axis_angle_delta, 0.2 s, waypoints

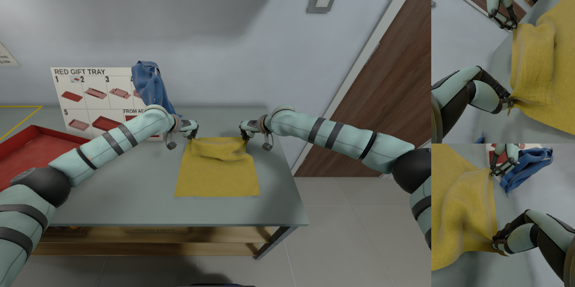R 649 -117 849, 26 -1 -97, 58 80 15, 0, tips 14 31 105, 20 39 105, 2 38 105. L 656 94 845, 25 0 -97, -56 81 -15, 0, tips 12 -30 104, 15 -41 105, 3 -35 103. Base. Head 0 36. Camera 179 0 1314, 68 0 -73, 0 -100 0

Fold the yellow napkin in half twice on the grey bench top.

right position: -0.7 0.1 0.1; rotation: 0.03 -1.00 0.02 0.4; thumb: 0.0 2.0 -0.8; index: -0.4 -1.1 -0.6; middle: 0.2 -0.5 -0.3
left position: -0.7 0.1 0.1; rotation: 0.01 -1.00 -0.04 0.4; gripper: 0.0; thumb: 0.3 -1.6 -0.6; index: 0.2 1.2 -0.5; middle: 0.1 0.2 -0.1
base: 0.0 0.0 0.0
head: 0.1 0.1
